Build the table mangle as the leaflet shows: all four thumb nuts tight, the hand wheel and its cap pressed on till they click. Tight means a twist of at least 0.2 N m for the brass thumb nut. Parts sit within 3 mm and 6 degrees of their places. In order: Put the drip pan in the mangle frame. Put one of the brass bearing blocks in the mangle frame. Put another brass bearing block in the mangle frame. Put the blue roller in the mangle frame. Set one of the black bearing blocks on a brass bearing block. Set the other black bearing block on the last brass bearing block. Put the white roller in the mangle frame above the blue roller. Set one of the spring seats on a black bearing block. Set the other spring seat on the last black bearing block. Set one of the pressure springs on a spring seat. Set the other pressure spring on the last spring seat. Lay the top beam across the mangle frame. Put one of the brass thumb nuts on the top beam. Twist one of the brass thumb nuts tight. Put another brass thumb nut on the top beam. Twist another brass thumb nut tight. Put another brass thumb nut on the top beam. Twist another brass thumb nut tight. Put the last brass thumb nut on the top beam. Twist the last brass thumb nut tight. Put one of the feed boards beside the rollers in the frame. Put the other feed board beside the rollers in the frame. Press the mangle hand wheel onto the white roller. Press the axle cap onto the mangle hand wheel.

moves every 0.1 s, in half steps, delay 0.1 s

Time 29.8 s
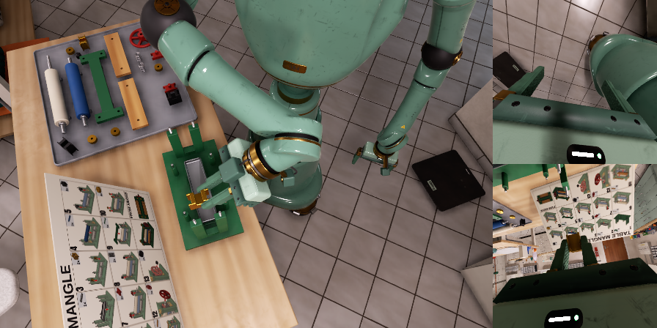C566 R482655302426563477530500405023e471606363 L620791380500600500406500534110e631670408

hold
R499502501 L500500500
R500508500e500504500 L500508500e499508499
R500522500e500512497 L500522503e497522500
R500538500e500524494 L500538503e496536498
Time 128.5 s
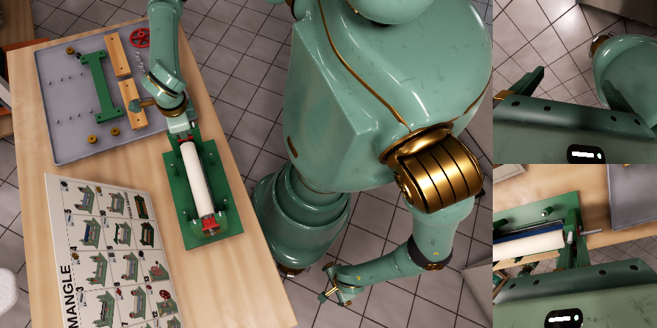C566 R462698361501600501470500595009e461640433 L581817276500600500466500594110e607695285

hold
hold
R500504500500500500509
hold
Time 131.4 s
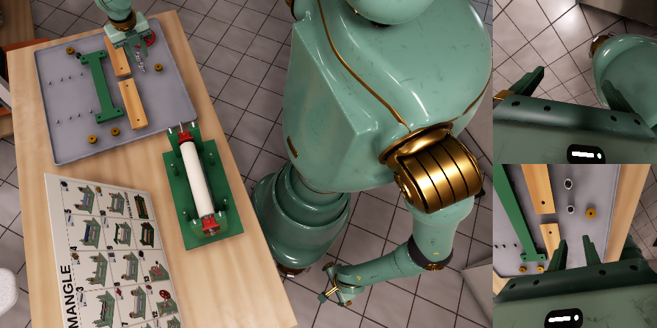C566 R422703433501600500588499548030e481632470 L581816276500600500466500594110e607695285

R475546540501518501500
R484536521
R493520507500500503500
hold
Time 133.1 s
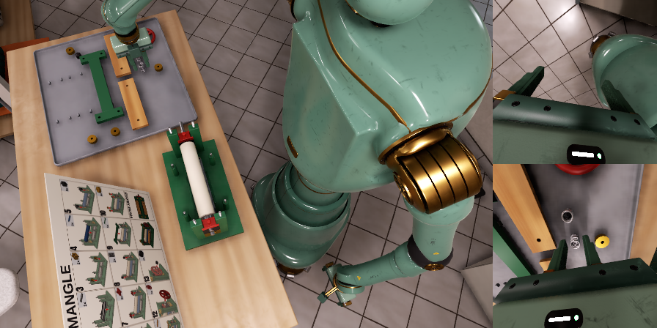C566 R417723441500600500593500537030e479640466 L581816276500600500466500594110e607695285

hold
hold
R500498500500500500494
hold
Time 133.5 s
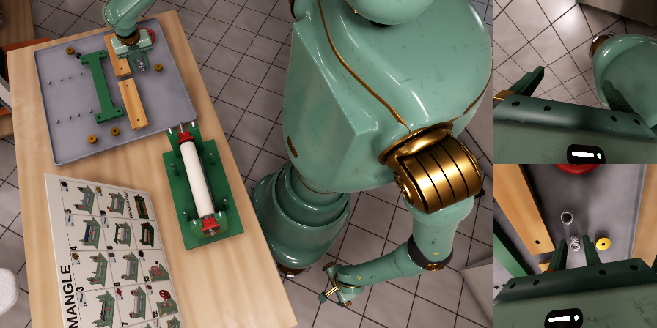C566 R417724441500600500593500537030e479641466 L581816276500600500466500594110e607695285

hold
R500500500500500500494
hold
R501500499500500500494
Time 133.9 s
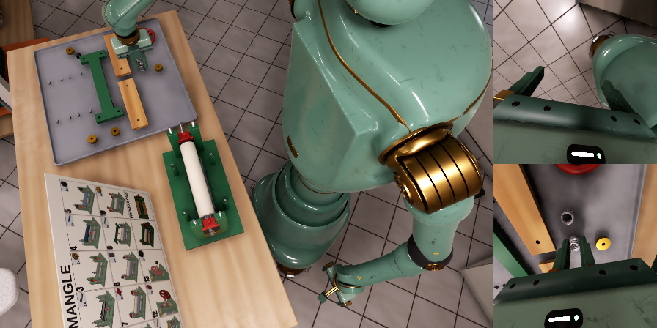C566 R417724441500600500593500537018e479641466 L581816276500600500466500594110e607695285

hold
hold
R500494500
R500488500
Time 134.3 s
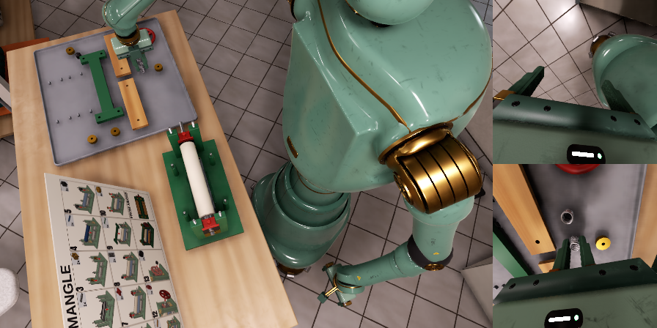C566 R417724441500600501593500537018e479641466 L581817276500600500466500594110e607695285

R500476500
R501466501
R501456501
R500448500
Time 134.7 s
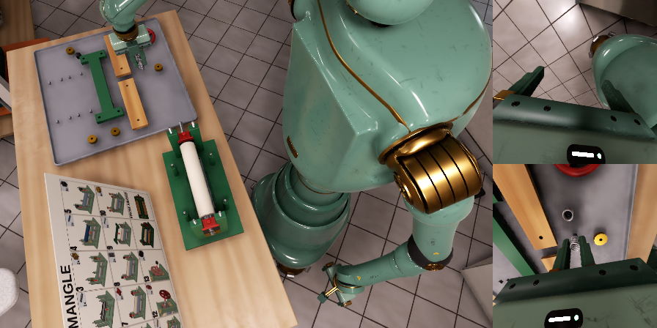C566 R417719441500600500593500537018e479639467 L581816276500600500466500594110e607695285

R500454500
hold
hold
R500500500
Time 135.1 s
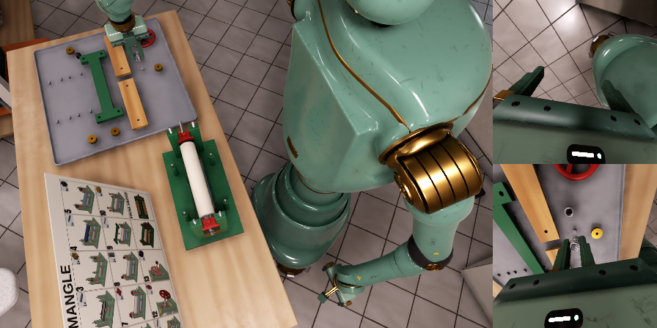C566 R417712441500600500593500537018e481636469 L581817276500600500466500594110e607695285

hold
R504490493
R510476479
R520460460500494500500
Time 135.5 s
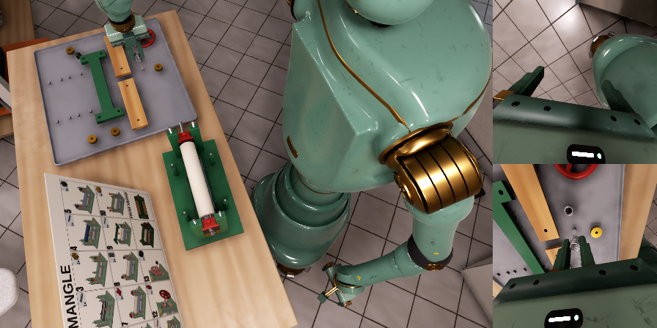C566 R417711440500600500593500537018e481636469 L581816276500600500466500594110e607695285

R532450434500484500500
R542448413499476499500
R549448401499472499500
R551450394500468497500
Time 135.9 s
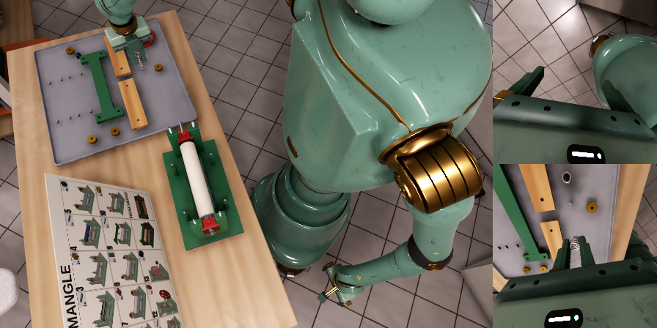C566 R424701425499600500588500548018e481633470 L581816276500600500466500594110e607695285

R553454393500466497500
R553456390499464499500e467484462
R554458388499462499500
R554460388500462500500
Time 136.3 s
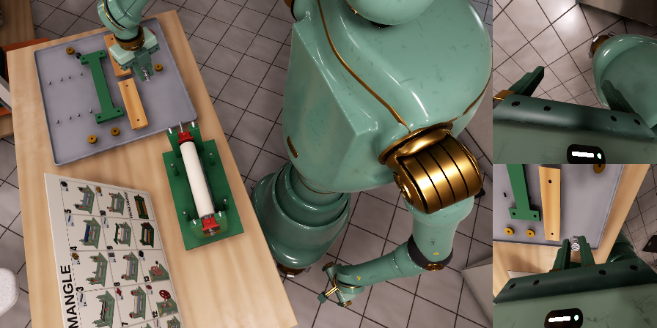C566 R434691403500600500573500568018e475631464 L581817276500600500466500594110e607695285

R553462390500462500500
R553462390499462499500
R554464391499460499500
R555468390499460499500
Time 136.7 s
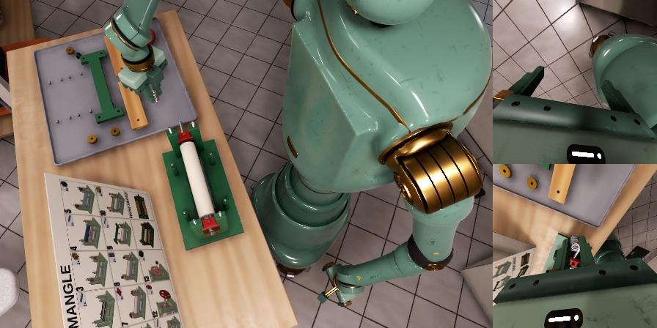C566 R445683379500600500552500586018e466628451 L581816276500600500466500594110e607695285

R554468388497460500500
R554470388497460500500
R554472388497460500500e482492393
R556474387500462500500e489494387
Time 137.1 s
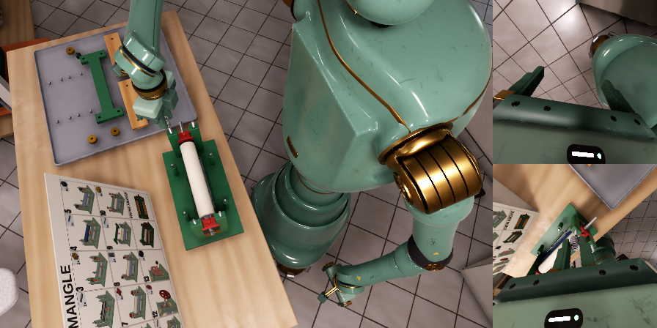C566 R456677356500600500524500597018e459624431 L581816276500600500466500594110e607695285

R556478387500462500500
R554480386499462501500
R554484386497464500500
R556490387497466500500e526506385
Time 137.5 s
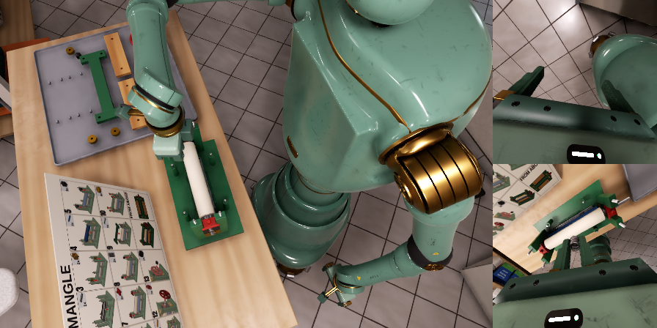C566 R467673332500600500497500600018e458622406 L581817276500600500466500594110e607695285

R556498387497466500500e534516388
R551510394496470501500e540522399
R544524409496478501500e541526415
R530532436497486500500e533528441
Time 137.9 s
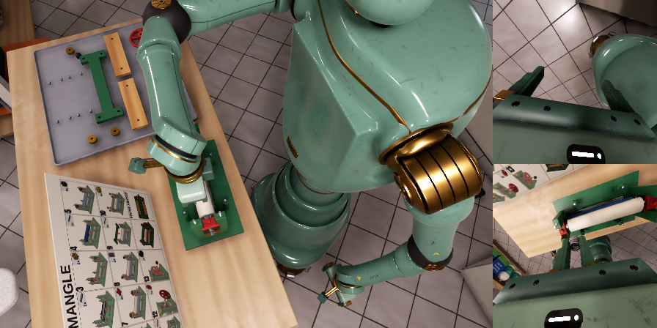C566 R477673309501600499475501597018e465624383 L581817276500600500466500594110e607695285

R518540464e521532467
R505532485499498501500
hold
R499504501
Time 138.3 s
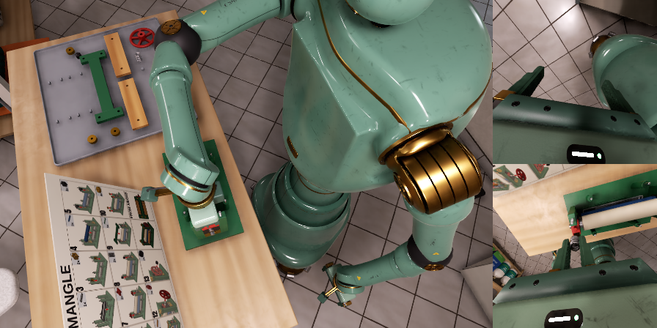C566 R481680301500600499470501595018e470629373 L581817276500600500466500594110e607695285

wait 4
R499500501
hold
hold
R500498500
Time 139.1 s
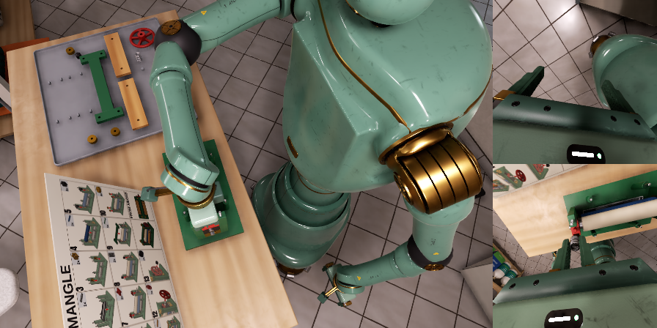C566 R480680302500600499470501595018e469630374 L581817276500600500466500594110e607695285

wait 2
R501502501
R503506500500502503500
R503516500
R503526500
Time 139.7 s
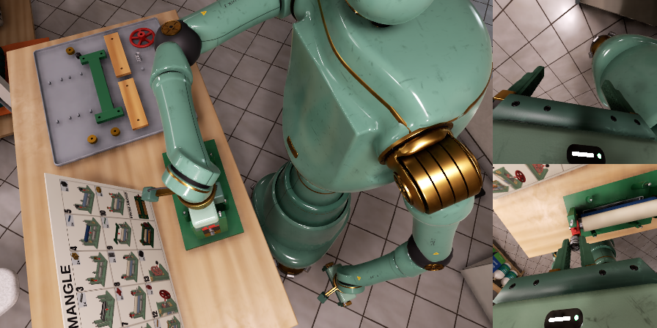C566 R481681302499600499471501596018e470630374 L581817276500600500466500594110e607695285

R501536501
R501540501
R500534500
R500526500
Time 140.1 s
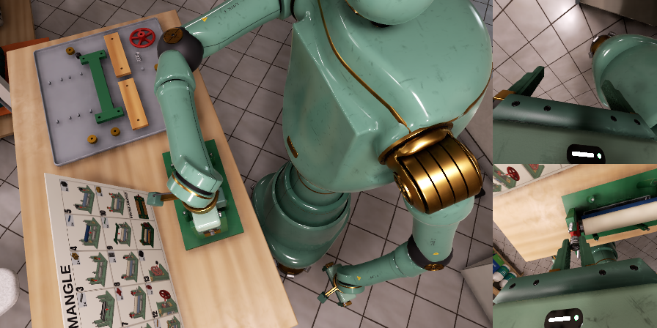C566 R481689302499600499471501596018e470634374 L581817276500600500466500594110e607695285

R500518500
R499510501
R501506501
R501506501
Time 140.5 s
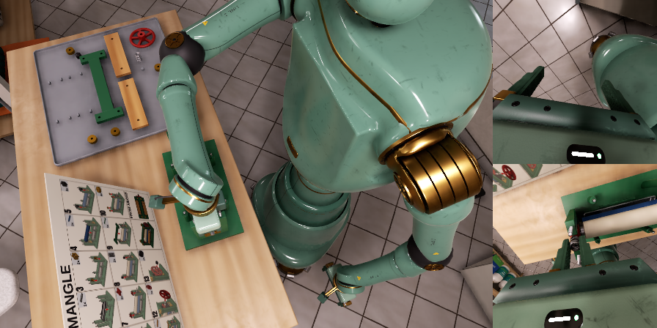C566 R481692302499600499471501596018e470637374 L581817276500600500466500594110e607695285

R501510501
R500514500
R500516500
R500514500
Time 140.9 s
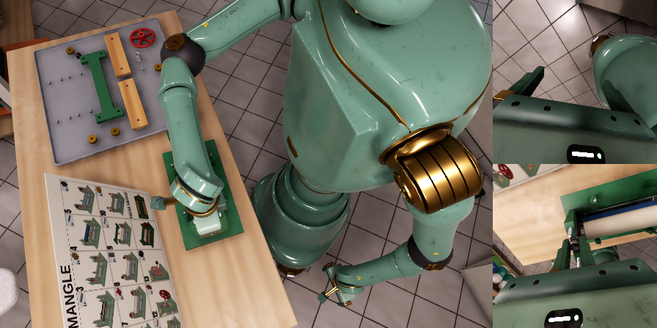C566 R481695302499600499471501596018e471638374 L581817276500600500466500594110e607695285

hold
hold
hold
R500500500500500500514
R500500500500500500509
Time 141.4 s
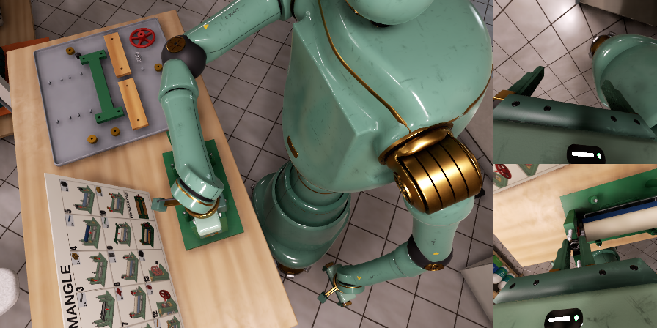C566 R481696302499600499471501596018e471639374 L581817276500600500466500594110e607695285

hold
hold
R501494501
R501486501
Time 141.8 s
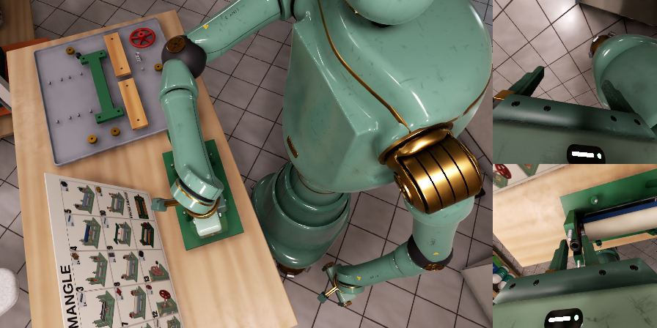C566 R481696302499600499471501596027e471639374 L581817276500600500466500594110e607695285

R500476500
R500466500
R500454500e497476497
R501446501
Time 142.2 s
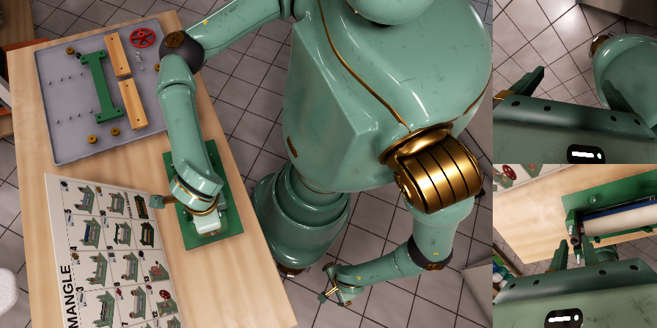C566 R481691302499600499471501596027e470636374 L581817276500600500466500594110e607695285

R491446520500502500500
R473454553500508500500
R458466587500516500504
R447480607501524499500e453482605
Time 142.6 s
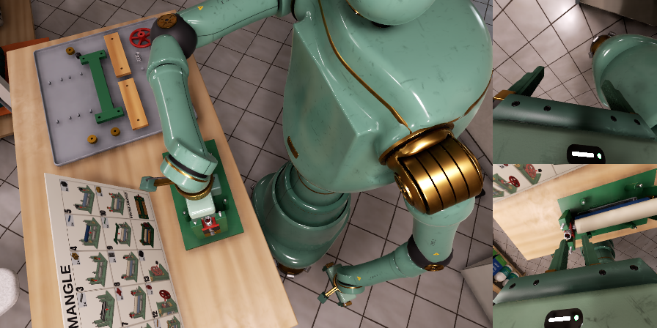C566 R478680308498600498475501597027e467630378 L581817276500600500466500594110e607695285

R446492617501528499500e460492612
R444498619501530499500e468494618
R444502619501534499500e478494620
R444506619503536497500e488496619
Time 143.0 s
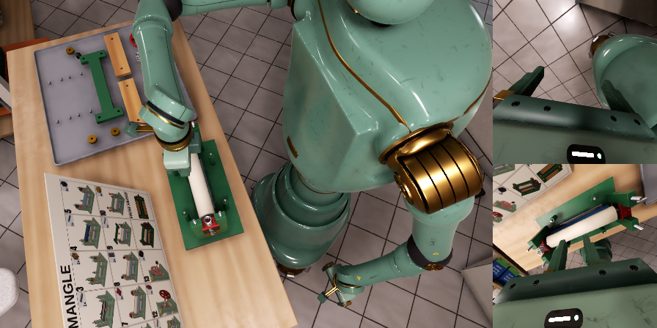C566 R467678332499600498494502600031e459627402 L581817276500600500466500594110e607695285

R444508619503536497500e498500617
R444510619501536499500e508502616
R444512619501538499500e518502618
R446514620501538499500e525504608
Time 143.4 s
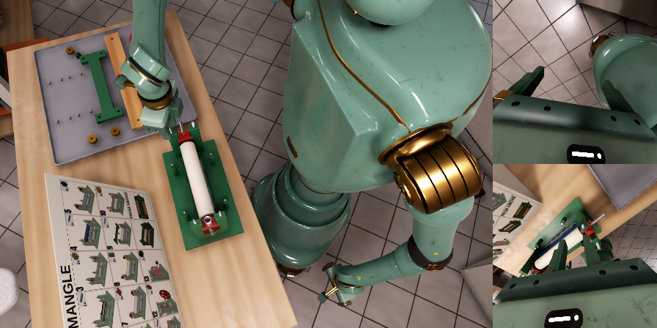C566 R456680357499600498520502598031e458627427 L581816276500600500466500594110e607695285

R444514619503538500500e531506600
R443516617503538500500
R444518616501538499500
R447520616501538499500
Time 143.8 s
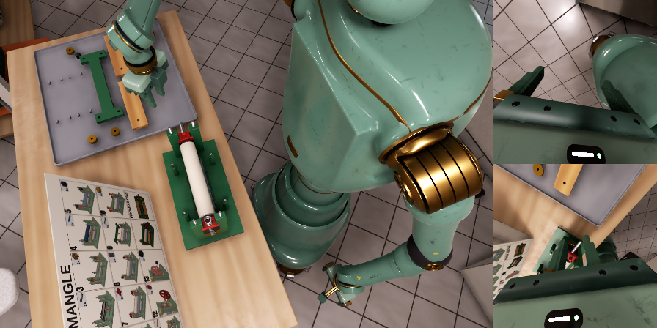C566 R444683382500600499546501589031e465628449 L581817276500600500466500594110e607695285

R444520616501538501500
R444522616501538501500
R446524614500536500500
R446528614501536499500
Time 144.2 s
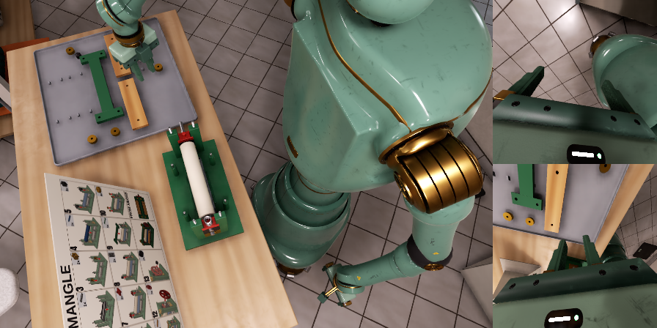C566 R433688406500600499569501573031e475629463 L581817276500600500466500594110e607695285

R446532612503536500500
R446534612501534501500
R446538609501532501500
R447546607501530501500
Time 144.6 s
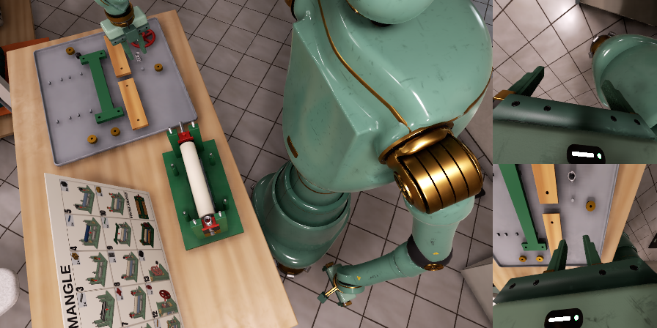C566 R424694427500600500583500556031e481630470 L581817276500600500466500594110e607695285

R453552596501526501500
R461556581501520501500
R472554557501512501500
R484550529
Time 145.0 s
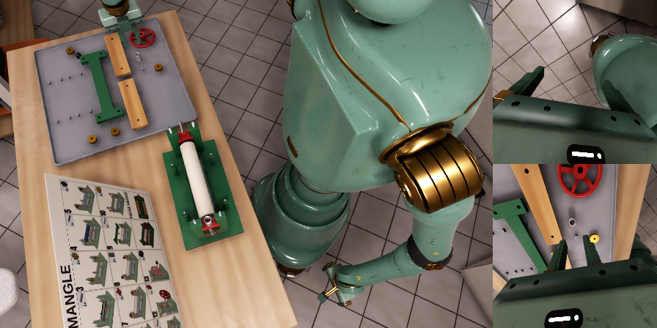C566 R414706449501600500592499538031e481634470 L581816276500600500466500594110e607695285

R493536513
hold
hold
hold
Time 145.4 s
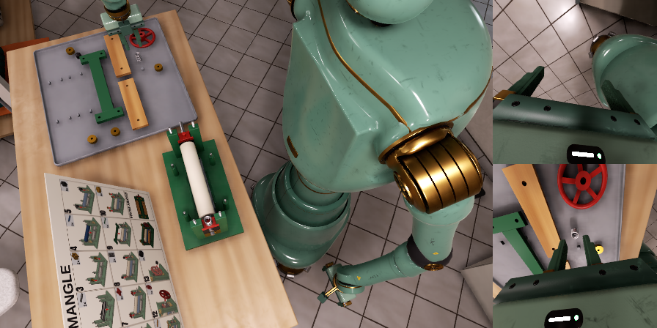C566 R413712452501600501593499537031e480637468 L581816276500600500466500594110e607695285

hold
hold
R500500497
hold
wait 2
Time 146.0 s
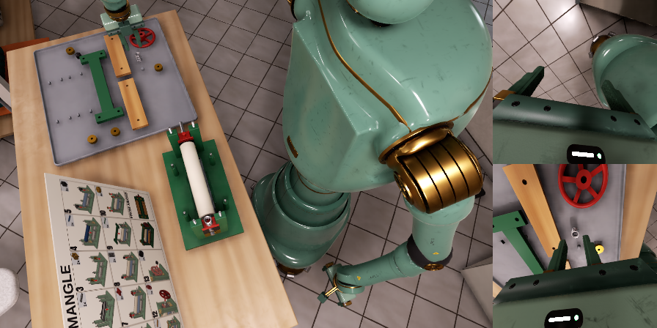C566 R413712452500600501593500537031e480637468 L581816276500600500466500594110e607695285

R503512500
R503526500499502501500
R503538500
R500540500
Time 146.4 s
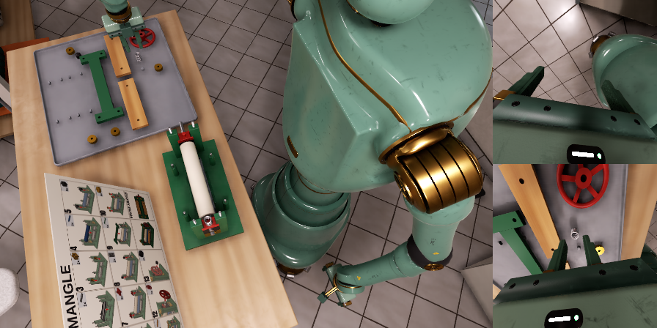C566 R413714452500600500593500537031e480638468 L581817276500600500466500594110e607695285

R500536500
R501530499
R503522500500500500500
R500514500
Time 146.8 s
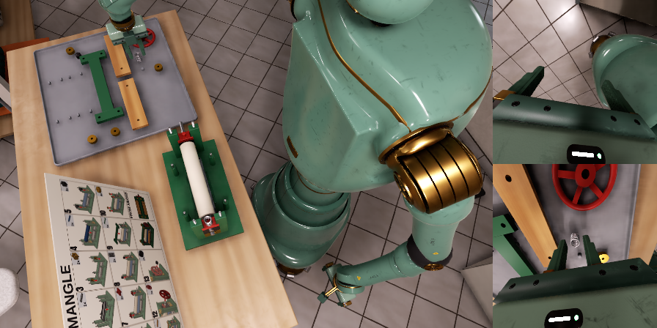C566 R413722452500600500593500537031e479641466 L581816276500600500466500594110e607695285

R500506500
R500502500
hold
hold
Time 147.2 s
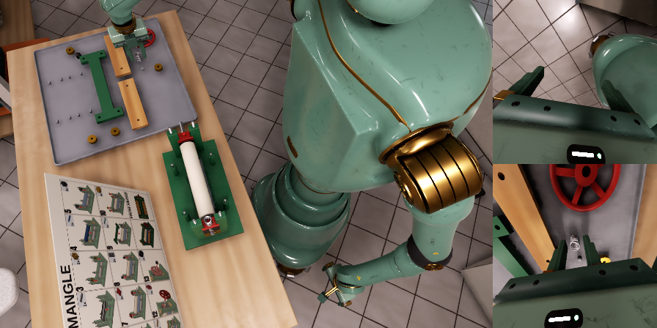C566 R413724452500600500593500537031e479642465 L581816276500600500466500594110e607695285

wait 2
R500500500500500500494
hold
R501498499500500500494
hold
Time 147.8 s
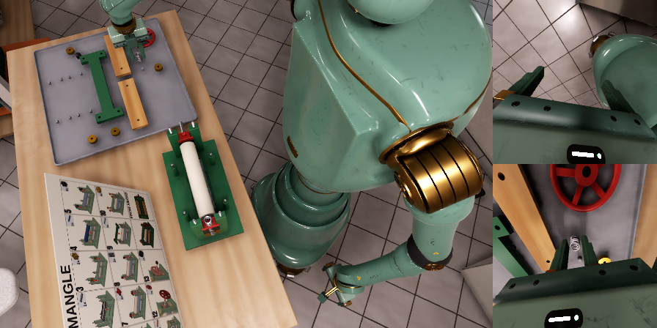C566 R413724452500600500593500537020e479642465 L581816276500600500466500594110e607695285

R501498501500500500494
hold
R500500500500500500494
hold
R500496500
R500488500
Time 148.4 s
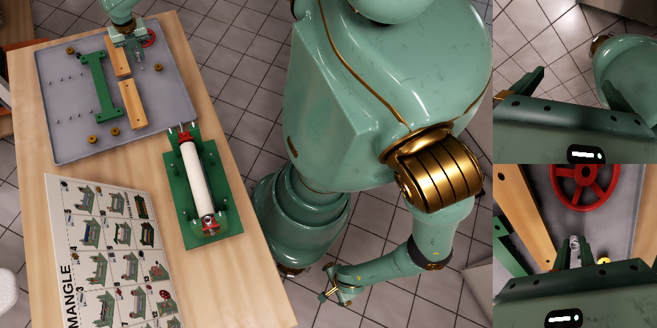C566 R413724452500600500593500537017e479642465 L581816276500600500466500594110e607695285

R500476500
R500466500
R500456500
R500448500
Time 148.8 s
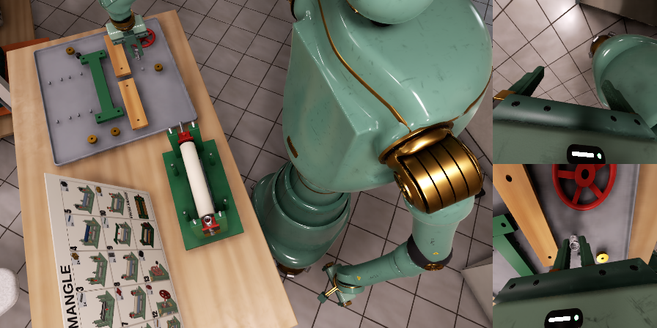C566 R413720452500600500593500537017e479640467 L581816276500600500466500594110e607695285

R500454500
R503476500
hold
hold
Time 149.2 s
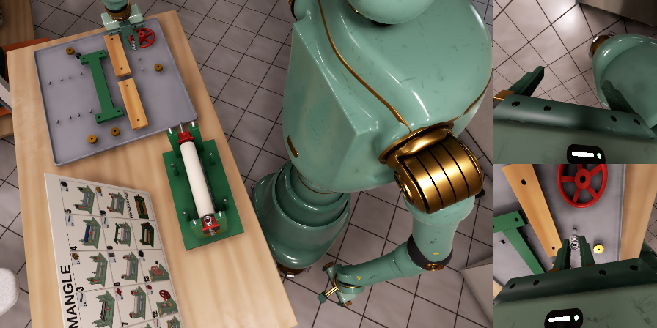C566 R413712452500600500593500537017e481637469 L581817276500600500466500594110e607695285

hold
R508486485500498500500
R518470469500492500500
R531458446500480500500
